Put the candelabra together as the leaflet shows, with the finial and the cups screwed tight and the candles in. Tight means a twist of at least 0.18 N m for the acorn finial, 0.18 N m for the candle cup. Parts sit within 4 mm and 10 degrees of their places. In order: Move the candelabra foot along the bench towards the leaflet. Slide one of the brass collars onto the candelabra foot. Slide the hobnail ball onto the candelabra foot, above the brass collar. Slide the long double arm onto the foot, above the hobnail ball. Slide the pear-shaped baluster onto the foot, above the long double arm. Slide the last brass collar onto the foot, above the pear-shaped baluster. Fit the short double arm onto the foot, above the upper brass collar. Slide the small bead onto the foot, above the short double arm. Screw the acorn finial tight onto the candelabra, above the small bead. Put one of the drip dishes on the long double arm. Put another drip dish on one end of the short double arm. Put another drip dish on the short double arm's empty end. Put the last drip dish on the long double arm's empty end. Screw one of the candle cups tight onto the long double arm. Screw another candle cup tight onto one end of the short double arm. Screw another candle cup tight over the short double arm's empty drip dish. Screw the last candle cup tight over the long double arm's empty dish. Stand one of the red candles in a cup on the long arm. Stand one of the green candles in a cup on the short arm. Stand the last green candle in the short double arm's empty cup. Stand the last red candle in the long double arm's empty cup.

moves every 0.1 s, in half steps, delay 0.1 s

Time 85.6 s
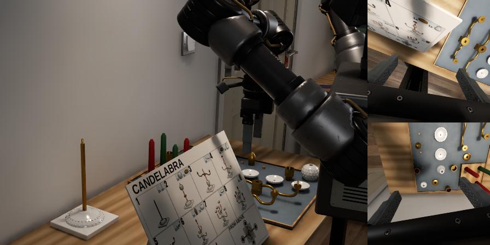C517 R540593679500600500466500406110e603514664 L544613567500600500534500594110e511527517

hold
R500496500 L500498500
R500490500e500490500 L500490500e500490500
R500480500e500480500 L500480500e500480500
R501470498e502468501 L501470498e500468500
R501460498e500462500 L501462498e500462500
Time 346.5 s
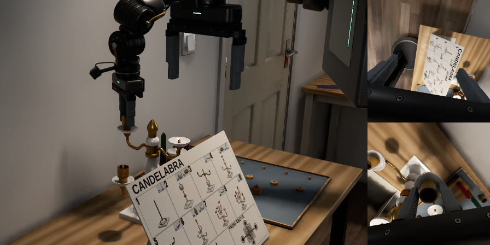C517 R462612598500600500446500584039e511514624 L507551469500600500417500555110e538468417

R500498500500382500500e501502504
R500500500500384500500e500502500
R503502501500382500500e500500500
R502500499500380500500
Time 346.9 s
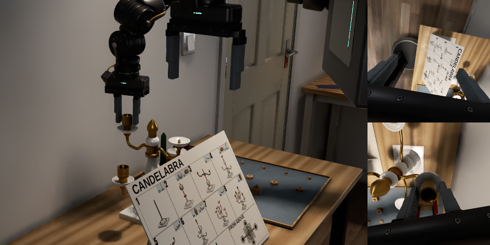C517 R462612598500600500402500519039e511514624 L507551469500600500417500555110e538468417

R500500500500406500500
R500498500500450500500
hold
hold
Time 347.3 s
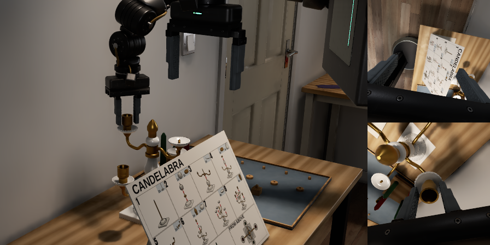C517 R462612598500600500410500457039e511511623 L507551469500600500417501555110e538467417

R500500500500502500479
hold
hold
hold
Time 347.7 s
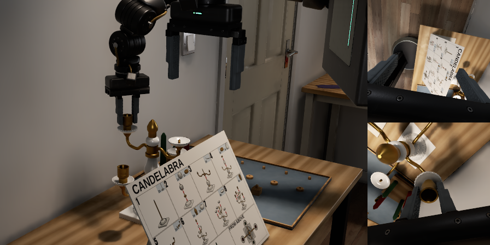C517 R462612598500600500410500457029e511511623 L507551469500600500417501555110e538467417

R502500499500524500500
R502500499500566500500
R502500499500602500500
R502500499500616500500
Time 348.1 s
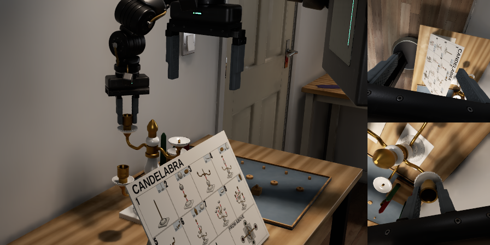C517 R462612598500600500403500475029e511513624 L507551469500600500417500555110e538467417

R502500499500618500500
R500500500500618500500
R500500500498620501500
R500500500498618501500
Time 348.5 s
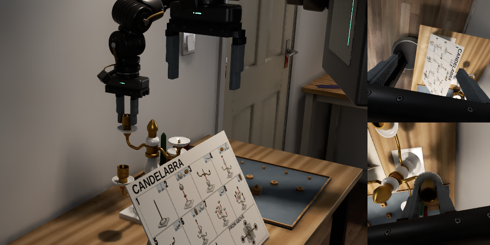C517 R462612598500600501415500552029e511518625 L507551469500600500417500555110e538467417

R500500500500616500500e501514502
R500502500500618500500e499502498
R500502500500618500500e499500498
R500502500500618500500e500502500
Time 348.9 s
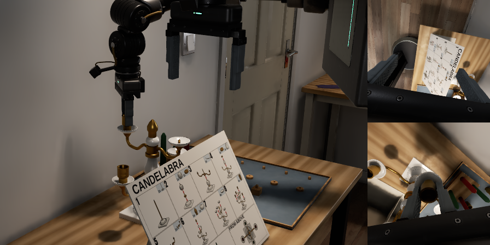C517 R462612598500600500479500598029e512521626 L507551469500600500417500555110e538468417

R500502500498616501500e501500502
R500500500500618500500e501498502 Le501500497
R500502500500618500500e502500499
R500502500500616500500e498502504
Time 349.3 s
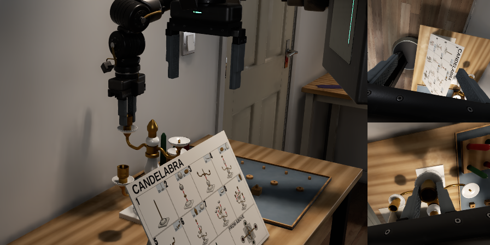C517 R462612598500600500557500582029e512521626 L507551469500600500417500555110e538467417

R500502500500618500500e501498504 Le502498499
R501502502500618500500e499502503
R501502502500618500500e499502503
R501502502500618500500e499504503
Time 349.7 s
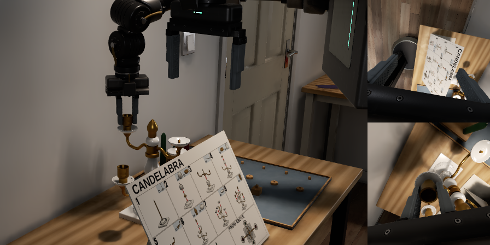C517 R462612598500600500599500516029e512521626 L507551469500600500417500555110e538468417

R501502502500618500500e499502503
R501502502500618500500e501498502
R501502502500616500500e499500503
R501502502500616500500e499500503
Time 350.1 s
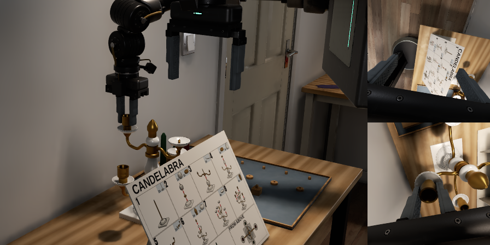C517 R462612598500600500579500439029e512521626 L507551469500600500417500555110e538468417

R501502502500618500500e499502503
R501502502500618500500e499504503
R501502502500618500500
R501502502500618500500
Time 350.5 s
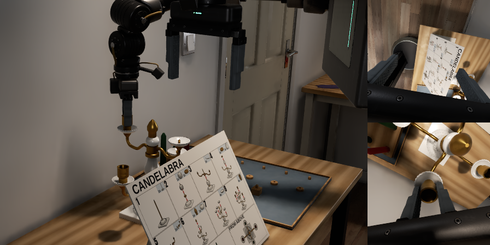C517 R462612598500600500511500401029e512521626 L507551469500600500417500555110e538468417

R500502500500594500500
R500502500500550500500
hold
hold
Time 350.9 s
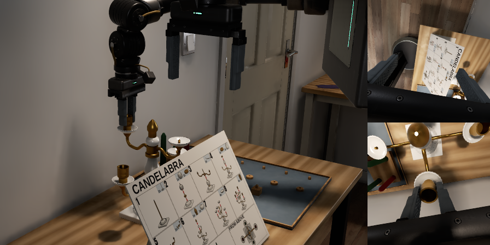C517 R462612598500600500450500413029e512525627 L507551469500600500417500555110e538468417

hold
R500502500500500500515
R500502500500500500511
hold
hold
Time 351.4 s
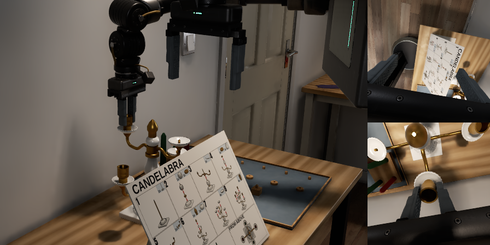C517 R462612598500600500449500414029e512525627 L507551469500600500417500555110e538468417

hold
hold
R502498499500474500500
R502498499500432500500e498478497
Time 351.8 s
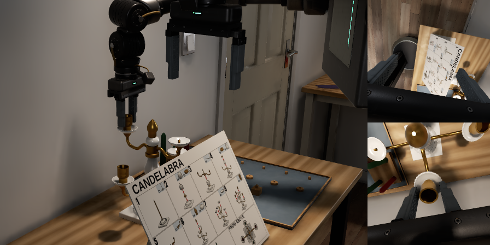C517 R462612598500600500450500413040e512525627 L507551469500600500417500555110e538468417

R500498500500396500500
R500498500500382500500
R502500499500384500500
R500500500500382500500
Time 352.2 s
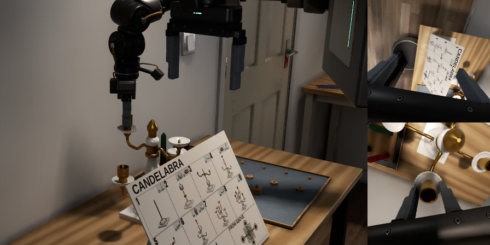C517 R462612598500600500517500401040e512521626 L507551469500600500417500555110e538468417

R500500500500382500500e498472489
R500498500500382500500
R502498499500382500500
R502500499500382500500
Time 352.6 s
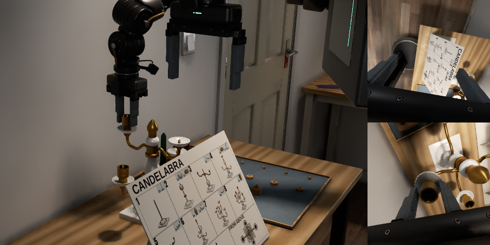C517 R462612598500600500583500445040e511516624 L507551469500600500417501555110e538468417

R501500502501382502500e501494497
R499500503500382500500e501500504
R501500502500384500500e501504504
R501500502500382500500e500500500
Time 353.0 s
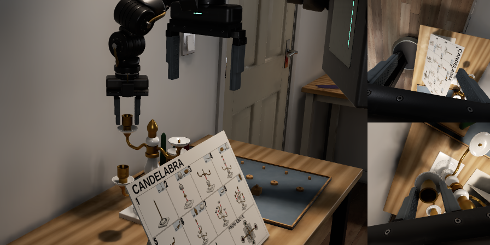C517 R462612598500600500597500523040e511514624 L507551469500600500417500555110e538468417

R502500499500382500500e500502500
R500500500500382500500e500502500
R499500498500384500500e500498500
R500500500500382500500e500500500
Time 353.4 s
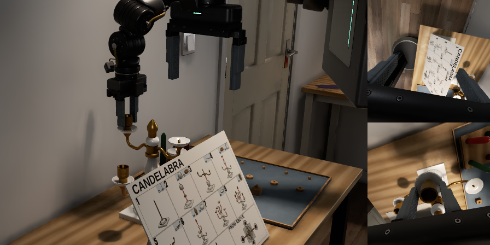C517 R462612598500600500550500587040e511514624 L507551469500600500417500555110e538468417

R500500500500382500500e500500500
R498498501500382500500e499502503
R499500503500382500500e500498500
R500500500500382500500e500498500
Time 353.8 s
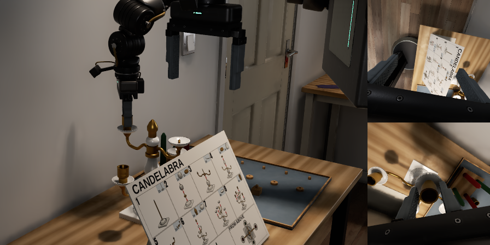C517 R462612598500600500471500596040e511514623 L507551469500600500417500555110e538468417

R500500500500382500500e500500500
R501498497500380500500e500498500
R503500501500406500500
R500500500500450500500
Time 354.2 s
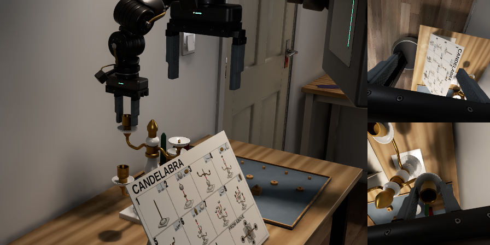C517 R462612598500600500411500545040e511514623 L507551469500600500417500555110e538468417

R500498500
hold
R500500500500500500478
hold
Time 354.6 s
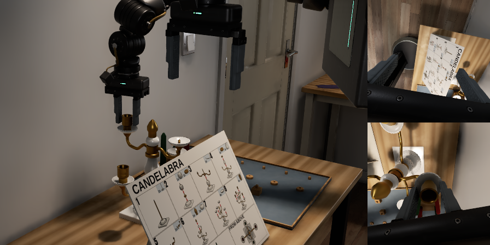C517 R462612598500600500406500533040e511513623 L507551469500600500417500555110e538468417

hold
hold
hold
hold
R500500500500526500500
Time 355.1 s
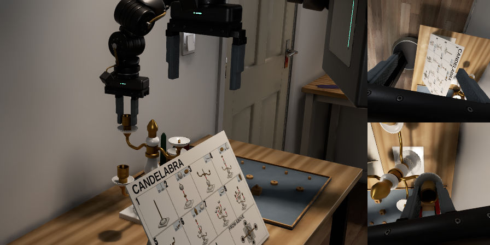C517 R462612598500600500406500533029e511513623 L507551469500600500417500555110e538468417

R500500500500568500500
R500500500500600500500
R503500501500614500500
R503500501500616500500
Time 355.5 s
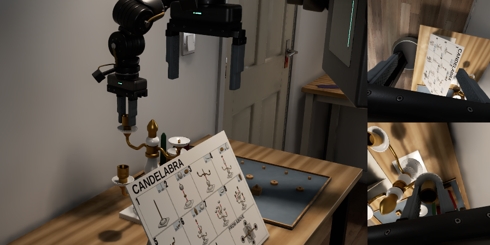C517 R462612598500600500432500574029e511516624 L507551469500600500417500555110e538468417

R501500502500616500500
R501500502500616500500
R502500499500616500500e499514506
R502500499500618500500e501500502 Le502500499
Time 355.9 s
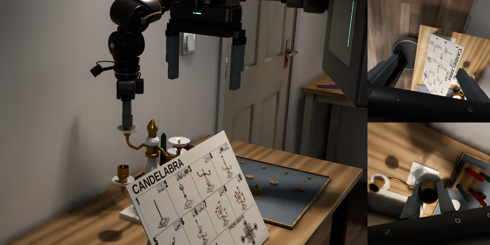C517 R462612598500600500506500600029e511521626 L507551469500600500417500555110e538468417

R502500499500616500500e500498500
R500500500500616500500e500500500
R500500500500616500500e500502500
R500500500500616500500e500496500
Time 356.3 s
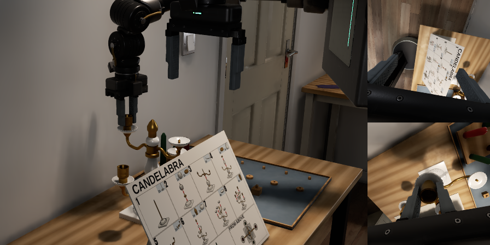C517 R462612598500600500576500565029e512521626 L507551469500600500417501555110e538468417

R500500500500618500500
R500500500500594500500e501504502
R500500500500550500500
hold
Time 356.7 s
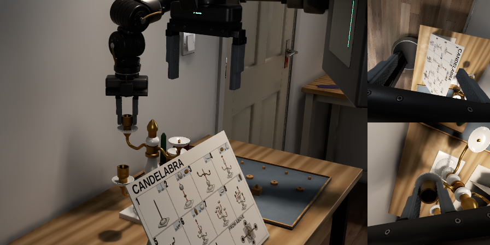C517 R462612598500600500600500500029e512522626 L507551469500600500417500555110e538468417

R500500500500502500500
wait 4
R499500498
hold
hold
R499500498500538500500e499496498
R499500498500578500500e499494498
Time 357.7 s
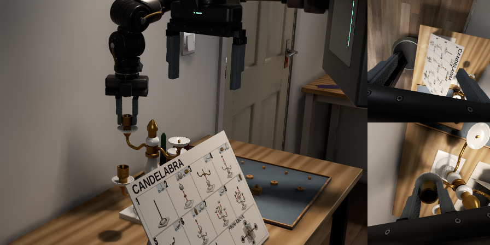C517 R462612598500600500600500498029e512522626 L507551469500600500417500555110e538468417

R499500498500600500500
R499500498500602500500e500500500
R499500498500604500500e497498499
R500500500500606500500e498494501
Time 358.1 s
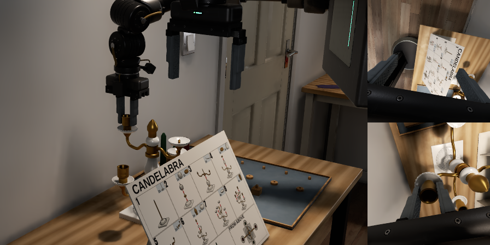C517 R462612598500600500583500444029e512522626 L507551469500600500417500555110e538468417

R501500502500606500500
R503500501500598500500e497498499
R503500501500566500500
R503500501500532500500
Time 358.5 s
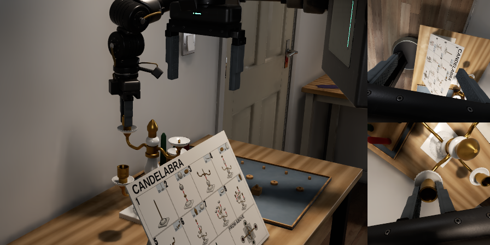C517 R461612598500600500529500404028e511521626 L507551469500600500417501555110e538468417

hold
hold
hold
R500500500500504500517
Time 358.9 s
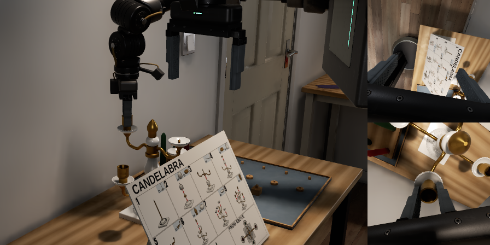C517 R462612598500600500517500401029e512521626 L507551469500600500417500555110e538468417

hold
hold
hold
hold
hold
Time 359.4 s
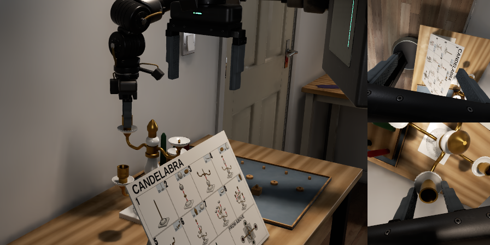C517 R462612598500600500516500401046e512521626 L507551469500600500417500555110e538468417

R508490502
R521472503
R531462511500494500500e513460537
R535466527501484497500e514452536
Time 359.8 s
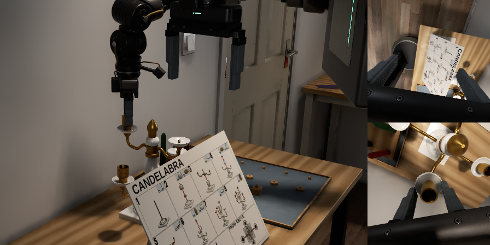C517 R463610598500600500515500401046e512519628 L507551469500600500417501555110e538468417

R540478560502468492500
R544492596502446489500
R546510623506424487500
R548528641509406484500
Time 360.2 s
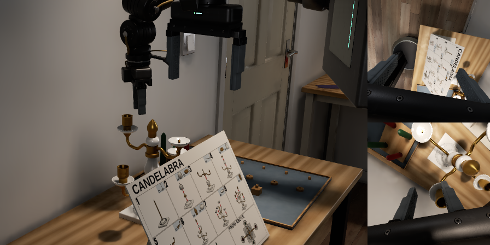C517 R471605609503600502536500407046e516512638 L507551469500600500417500555110e538468417

R545542640514398486500
R540548632517394489500e524514547
R533556622518392491500e529532555
R530564614520392494500e538550564
